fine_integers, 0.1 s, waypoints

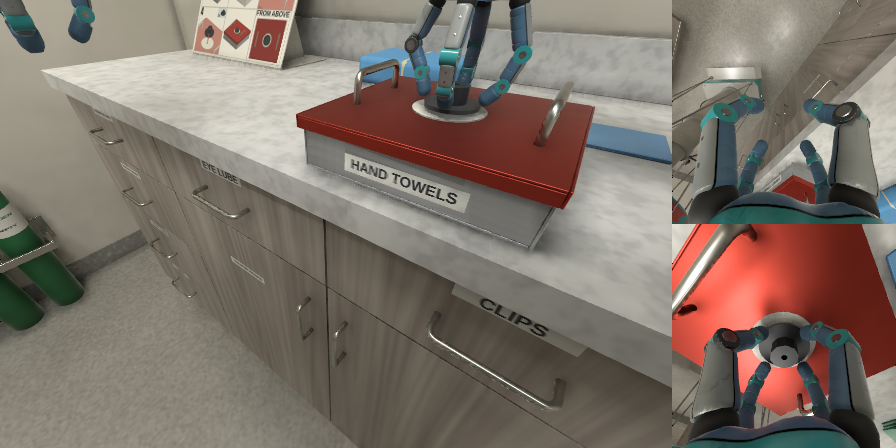R 493 -127 85, 0 0 -100, -53 -85 0, 50, tips 0 -31 124, 32 0 124, 0 32 123, -32 0 123. L 459 269 139, 0 0 -100, 72 69 0, 60, tips 0 37 123, 37 0 123, 0 -37 123, -37 0 123. Base. Head 0 39. Camera 162 0 166, 78 0 -63, 0 -100 0
49290,-12653,8485,30178,-8729,-7,4967,0,-3137,12356,3210,0,12383,0,3170,12332,-3178,0,12336,45907,26923,13932,-12325,-28890,69,5983,0,3653,12323,3691,0,12328,0,-3671,12327,-3681,0,12296,0,0,0,14,6798

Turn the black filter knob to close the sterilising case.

49298,-12627,8453,31388,1176,-27,5048,0,-3135,12360,3199,0,12388,0,3238,12356,-3242,0,12342,45914,26938,13943,-12106,-28944,81,6006,0,3677,12264,3633,0,12323,0,-3681,12321,-3691,0,12290,-111,0,5,80,6775
